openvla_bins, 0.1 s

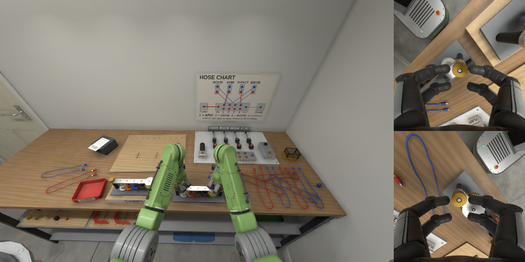R 114 289 723, 0 77 63, -68 46 -57, 30, tips 18 -23 131, 18 23 131, -18 23 131, -18 -22 130. L -95 288 728, 0 77 63, -73 -43 53, 31, tips 19 23 131, 18 -23 131, -18 -22 130, -18 22 130. Base. Camera 767, 0 -77 -63

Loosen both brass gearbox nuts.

131 127 129 128 164 157 61 128 128 128 128 128 128 128 128 128 128 128 128 129 130 126 128 163 156 63 128 128 128 128 128 128 128 128 128 128 128 128 128 128 128
